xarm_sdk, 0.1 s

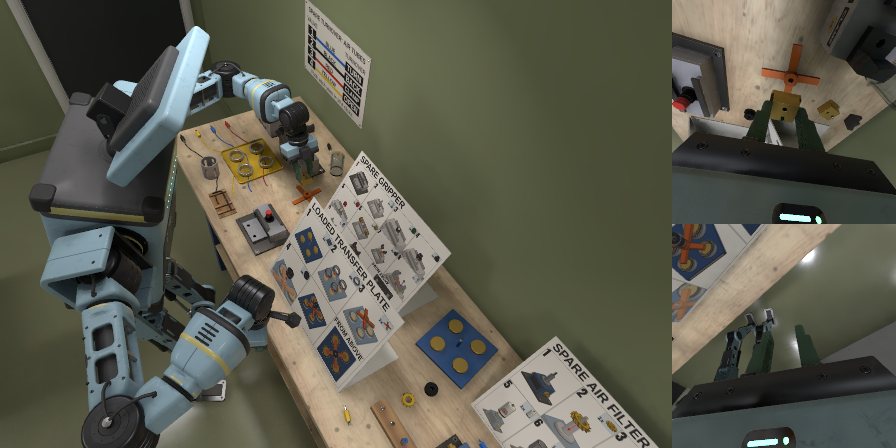R 325 -346 171, 0 0 -100, 0 -100 0, 31. L 465 244 114, 14 -24 -96, 88 47 1, 34. Base. Camera 399 -783 1170, 11 61 -79, 99 -10 6
right.set_servo_cartesian([325.1, -346.5, 170.8, -179.8, 0.1, -0.1])
right.set_gripper_position(240)
left.set_servo_cartesian([464.9, 244.0, 113.8, 179.4, 16.3, 117.9])
left.set_gripper_position(262)
base.move(0.0, 0.0, 0.0)

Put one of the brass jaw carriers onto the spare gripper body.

right.set_servo_cartesian([325.0, -346.6, 170.8, -179.8, 0.0, -0.1])
left.set_servo_cartesian([456.4, 228.3, 114.3, 179.4, 16.3, 117.9])
left.set_gripper_position(0)
base.move(0.1, 0.0, 0.0)
